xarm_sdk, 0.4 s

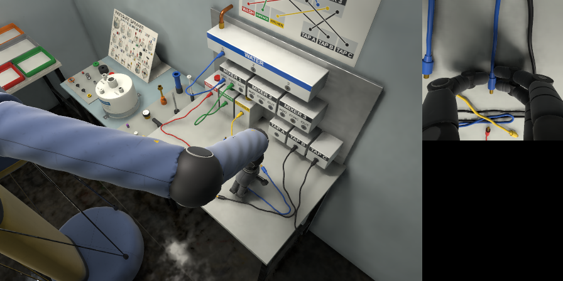R 706 -545 803, -1 11 -99, -99 -15 0, 9, tips 0 -18 158, 15 11 159, -15 16 160. Base. Camera 254 -969 1961, 35 49 -80, 76 -64 -6
arm.set_servo_cartesian([705.8, -545.2, 803.2, -179.9, 6.3, -81.4])
arm.set_gripper_position(49)
arm.move_thumb(0.0, -18.1, 158.2)
arm.move_index(15.2, 10.9, 159.2)
arm.move_middle(-15.2, 15.6, 160.1)
base.move(0.0, 0.0, 0.0)

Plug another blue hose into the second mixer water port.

arm.set_servo_cartesian([706.0, -545.9, 810.1, -179.9, 6.3, -81.4])
arm.set_gripper_position(0)
arm.move_thumb(0.0, -10.5, 154.7)
arm.move_index(15.2, 5.0, 156.4)
arm.move_middle(-15.2, 8.5, 157.1)
